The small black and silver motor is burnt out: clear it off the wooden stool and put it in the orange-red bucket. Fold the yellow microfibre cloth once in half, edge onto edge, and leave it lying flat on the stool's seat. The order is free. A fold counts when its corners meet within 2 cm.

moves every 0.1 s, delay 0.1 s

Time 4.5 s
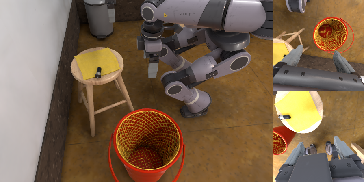C550 R468626482500600500489500599094e492564550 L511621384500600499511499401094e573553349

hold
R503500505
R508500512
R514500522
R521500532
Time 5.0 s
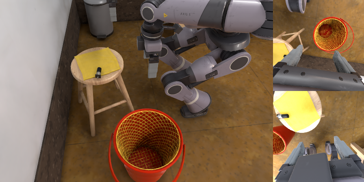C550 R471626485500600500489500599094e492564552 L511621384500600499511499401094e573553349

R526500539
R528500542
R527500542
R526500541
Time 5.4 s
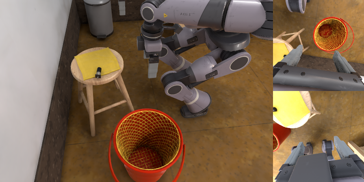C550 R481626501499600500489500599094e496563569 L511621383500600500511500401094e573553349

R521500534
R515500523
R509500513
hold
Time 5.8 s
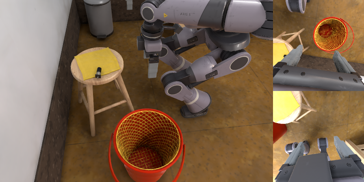C550 R490626514499600500489500599094e503564584 L511621384500600500511500401094e573553349

hold
R500500500
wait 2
L499500497500500501500
L497500494501499502500
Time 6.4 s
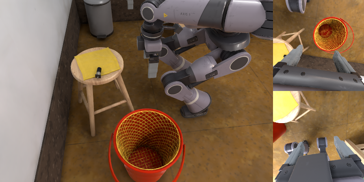C550 R490626515500600500489500599094e504564585 L511621384500600499511499401094e573553349

L494500490501499504500
L492500486501498505500e508510497
L491501483502498506500e512513496
L489502480502498507500e513518495
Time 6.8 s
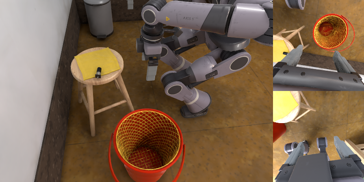C550 R490626515500600500489500599094e504564585 L509621380495600501513501401094e576557348

L488504478502499508500e513523495
L487507477503499508500e513528495
L486510479504500508500e510532496
Re500496499 L485515481504501507500e506536497
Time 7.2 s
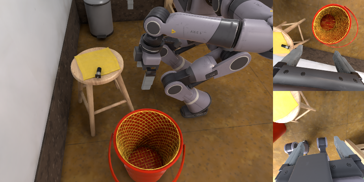C550 R490626515500600500489500599094e504564585 L504622371484599505515507401094e581566346

Re499496499 L484519485504503507500e501539499
L484524490505505505500
L479526500506508505500
L477530510506511503500e481542506
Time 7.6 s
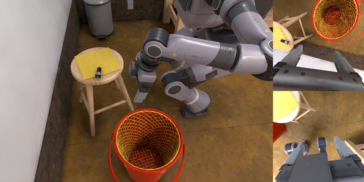C550 R490626515500600500489500599094e504563585 L497630364475596513509515402094e582583345

L475531519506515503500e475538509
L471529529506519502500e467536513
L468527538505522502500e459534517
L466522546503525503500e454527520
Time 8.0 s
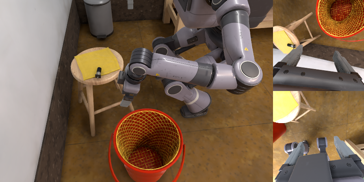C550 R490625515500600500489500599094e504563585 L486643372476593527487525404094e571600349

L465516552501527503500e451520523
L465510554498528504500e448511525
L467504555496529504500e449503527
L469498555495530504500e449496529
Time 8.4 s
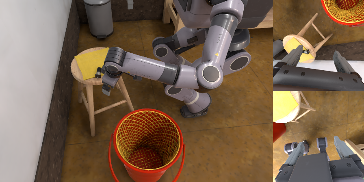C550 R490626515500600500489500599094e504563585 L472651393486592537451526417094e550609359

L472494552493530504500e452489530
L476492547491529505500e455485531
L480490542489528505500e461483531
L483489536488526504500e465479530
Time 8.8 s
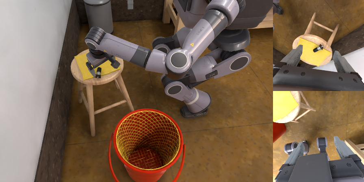C550 R490625515500600500489500599094e504563585 L460649415496595532418515444094e529606372

L486488529488524503500e470477528
L488487523489522502500e475476526
L490488517489519502500e481478522
L491489513490515502500e485480519
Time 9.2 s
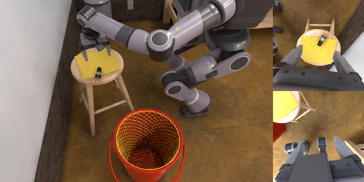C550 R490626515500600500489500599094e504563585 L454644428500599515403504476094e517596385

L493490509491512501500e488484517
L495491506493509501500e491486513
L496494504495507501500
L498496502497504501500
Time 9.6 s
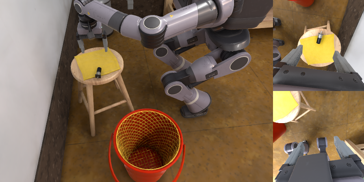C550 R490626515500600500489500599094e504563585 L451640432500600502400500494094e511589392

hold
hold
hold
L500501500
R500505500e500505500 L500505500e500505501
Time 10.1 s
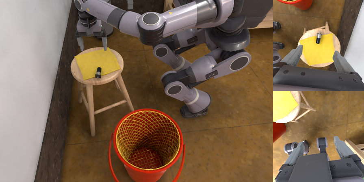C550 R490626515500600500489500599094e504563585 L450639433499600500400499498094e511588393

R500513500e500512500 L500513500e500512501
R500521500e500519500 L500521500e500518501
R500523500e500521500 L500524500e500521501
R500521500e500519500 L500521500e500520501
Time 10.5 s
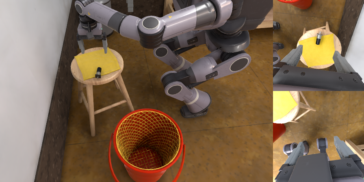C550 R490631515500600500489500599094e504568585 L450644432499600500400499498094e511592393

R500517500e500517500 L500517500e499517501
R500515500e500516500 L500515500e499516501
R500515500e500516500 L500515500e499516500
R500517500e500517500 L500517500e499517500
